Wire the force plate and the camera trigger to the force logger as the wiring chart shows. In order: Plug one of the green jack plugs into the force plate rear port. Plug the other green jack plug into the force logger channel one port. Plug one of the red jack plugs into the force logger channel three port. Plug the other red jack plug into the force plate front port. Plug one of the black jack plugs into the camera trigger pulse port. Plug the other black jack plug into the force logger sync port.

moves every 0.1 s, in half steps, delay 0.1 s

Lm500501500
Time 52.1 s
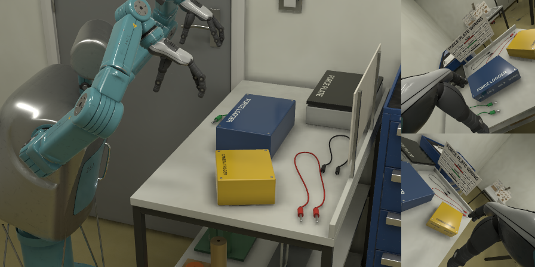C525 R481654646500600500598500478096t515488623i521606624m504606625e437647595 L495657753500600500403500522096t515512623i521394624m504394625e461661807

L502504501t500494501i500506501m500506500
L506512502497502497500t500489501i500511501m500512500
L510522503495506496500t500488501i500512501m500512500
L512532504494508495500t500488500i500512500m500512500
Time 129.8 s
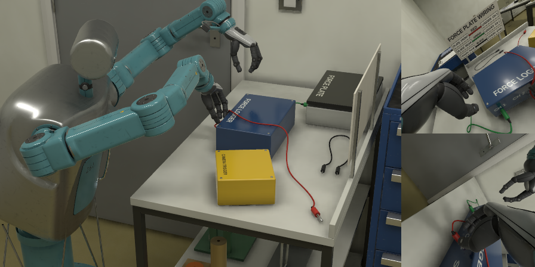C525 R509709727527595489537500593022t515528624i521565625m504565625e464669642 L531685767504599484405509531024t515473624i521434625m504434625e457679817

R490460502e488468506
R490462502e483458505 Le501498498
R489462504e484464507
R488462506
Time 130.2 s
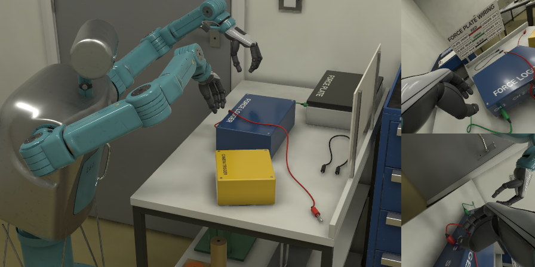C525 R507700728528595488538500593022t515528624i521565625m504565625e462663643 L531685767504599484405509531024t515473624i521434625m504434625e457679817

R491470505
R492476501500502500500
R489480488502506501500e489476488
R484480472502510504500e481462472
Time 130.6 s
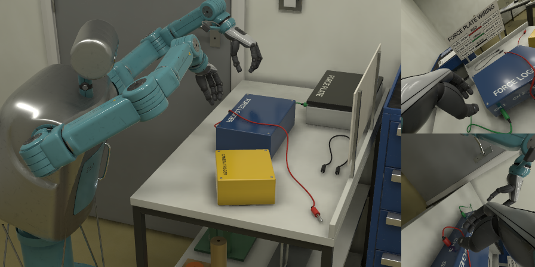C525 R504694728527595488538500592022t515528624i521565625m504565625e460659644 L531685767504599484405509531024t515473624i521434625m504434625e457679817

R478472454503516505500e478458454
R471468440505522507500
R471468430505526507500
R472470426503526505500
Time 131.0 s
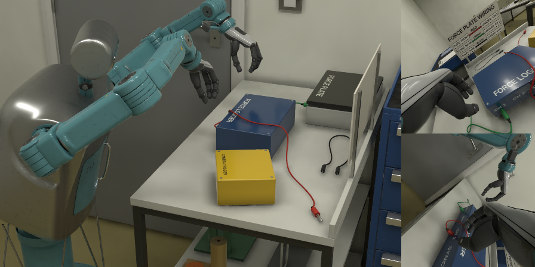C525 R499689718522597488550499587022t515528624i521565625m504565625e456651636 L531685767504599484405509531024t515473624i521434625m504434625e457679817

R478474423502528504500
R478478423502528504500
R481486422503528503500
R481488422503528503500
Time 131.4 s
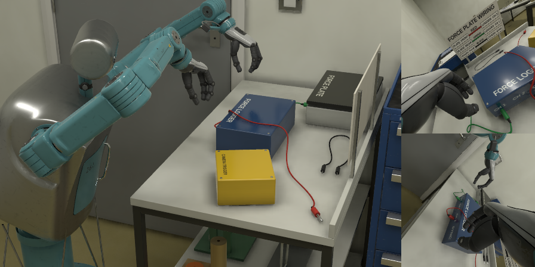C525 R494684702517598487566498575022t515528624i521565625m504565625e451646622 L531685767504599484405509531024t515473624i521434625m504434625e457679817

R482490421502528501500
R480488420502528501500e480506440
R480490420503528500500e478510438
R482494418503528500500e475512441
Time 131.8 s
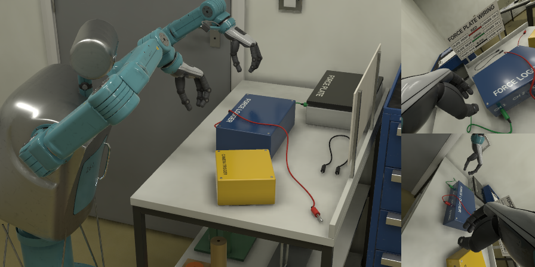C525 R489681683514598486582496558022t515528624i521565625m504565625e444646605 L531685767504599484405509531024t515473624i521434625m504434625e457679817

R483494419503528500500e472508449
R485494421502530501500e478516448
R483494419501530498500e481522451
R483496419501528498500e472518452
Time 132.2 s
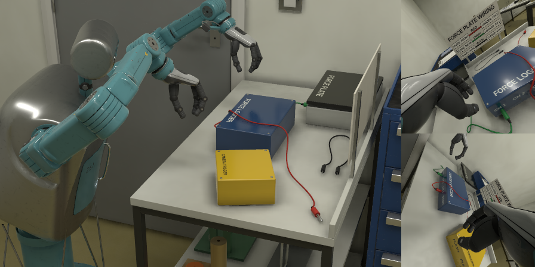C525 R486680666512598485592495539022t515528624i521565625m504565625e439649594 L531685767504599484405509531024t515473624i521434625m504434625e457679817

R486494419501528498500e463510454
R485494423502528501500e459504459
R485496423502528501500
R486498422501528498500
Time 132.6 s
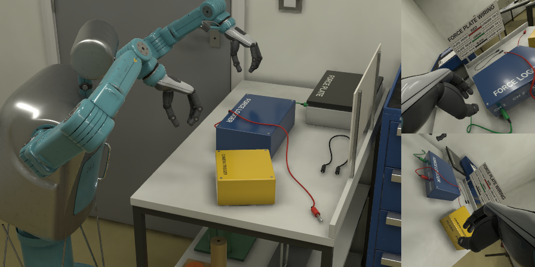C525 R483679652510598485597494522022t515528624i521565625m504565625e433651586 L531685767504599484405509531024t515473624i521434625m504434625e457679817

R487498420501528498500
R487496417501530498500
R484494418501530498500
R483494419501528498500
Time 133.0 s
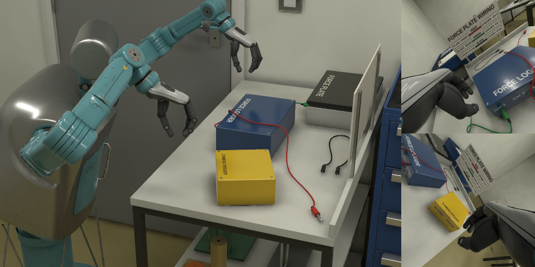C525 R480679635508599485600492501022t515528624i521565625m504565625e424654578 L531685767504599484405509531024t515473624i521434625m504434625e457679817

R486494435503522500500
R489496453502516501500e473510483
R496498476500510500500e485502493
R499500492e493496499
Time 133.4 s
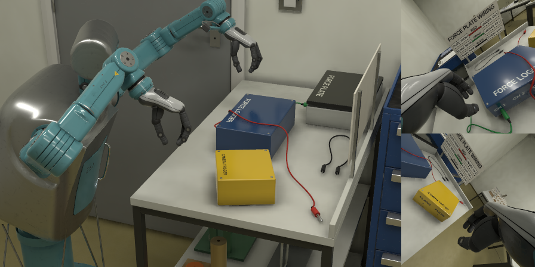C525 R477678622506599486599492487022t515528624i521565625m504565625e417658572 L531685767504599484405509531024t515473624i521434625m504434625e457679817

Re499496502
hold
hold
B502500496
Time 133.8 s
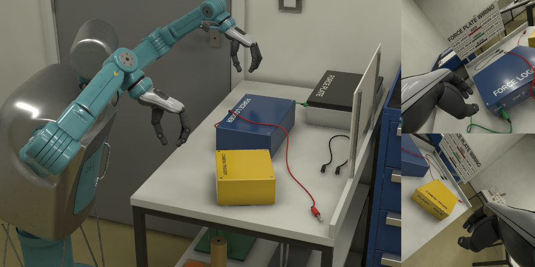C525 R477678622506599485599492486022t515528624i521565625m504565625e416657572 L531685767504599484405509531024t515473624i521434625m504434625e457679817

B508501484
B516502467
B523502451
B528502440
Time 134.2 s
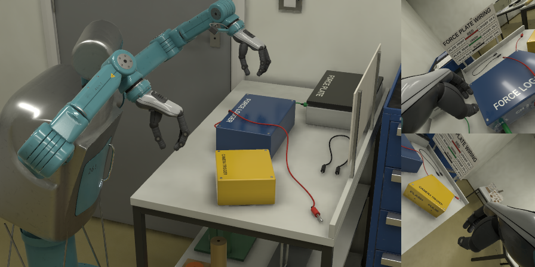C525 R476678614505599485597491479022t515528624i521565625m504565625e413657570 L540685756503599484408509537024t515473624i521434625m504434625e465679812

B530502435
B531502435
B528502440
B523502450
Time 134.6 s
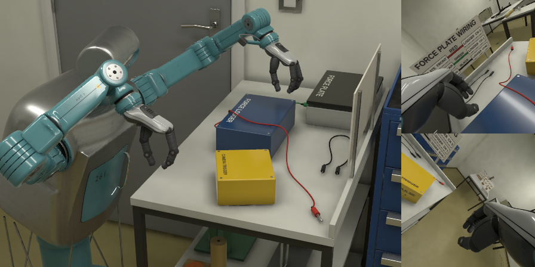C525 R470678592502599484592492461022t515528624i521565625m504565625e399657561 L560685718500599484417509554024t515473624i521434625m504434625e497679789

B516501465
B509501482
hold
hold
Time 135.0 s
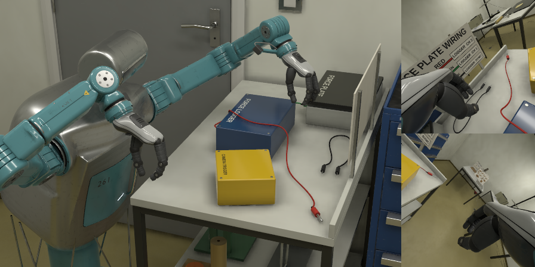C525 R466678582501599484588492453022t515528624i521565625m504565625e391657557 L567685700498599484422509562024t515473624i521434625m504434625e514679772

hold
hold
hold
hold
L500500497
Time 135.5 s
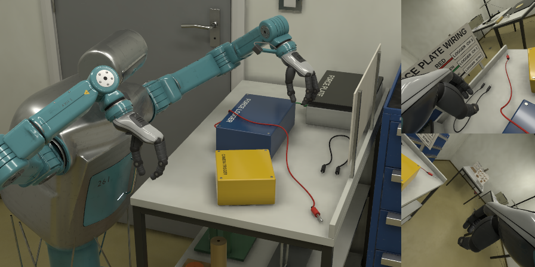C525 R466678583501599484588492453022t515528624i521565625m504565625e391657557 L567685701499599484422509562024t515473624i521434625m504434625e513679773

L497500485500496500500
L493502471500492497500
L491502451500488497500
L491502438500484497500
